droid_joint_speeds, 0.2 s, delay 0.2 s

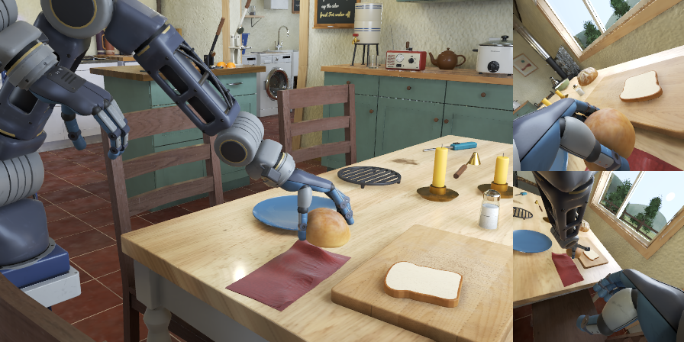R joints -39 -3 -1 117 28 30 -10, 500 188 271, -20 28 -94, 82 57 0, 44, tips 12 11 105, 18 68 106, 3 68 105, -11 68 102. L joints 23 31 -25 113 -18 -12 50, 630 532 88, 31 6 -95, -39 -90 -19, 78, tips 13 6 105, 18 -84 106, 4 -86 105, -10 -80 102. Torso joints 395. Camera 1144 -126 423, -70 66 -27, 69 72 0

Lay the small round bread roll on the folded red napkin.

[0.00, 0.00, 0.00, 0.00, 0.00, 0.00, 0.00, 0.45, 0.000, 0.000, 0.000, 0.000, 0.000, 0.000, 0.000, 0.000, 0.000, 0.000, 0.000, 0.000, -0.12, 0.19, -0.07, 0.31, 0.19, -0.45, -0.06, 0.05, 0.000, 0.000, 0.000, 0.000, 0.000, 0.000, 0.000, 0.000, 0.000, 0.000, 0.000, 0.000, 0.000]
